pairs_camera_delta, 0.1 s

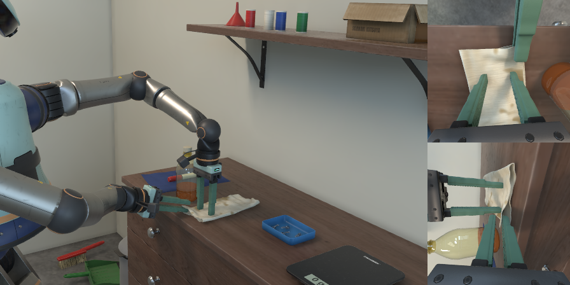R -83 180 1395, 77 17 61, -28 96 9, 11. L -23 188 1402, -4 96 27, -64 -23 73, 40. Camera 581, 3 -96 -28

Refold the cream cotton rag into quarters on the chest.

R: position x=+0 y=+0 z=+0 rotation rx=-0.1 ry=+0.0 rz=+0.1 | L: position x=+0 y=+3 z=+1 rotation rx=-0.2 ry=+0.1 rz=+0.0 grip=-1
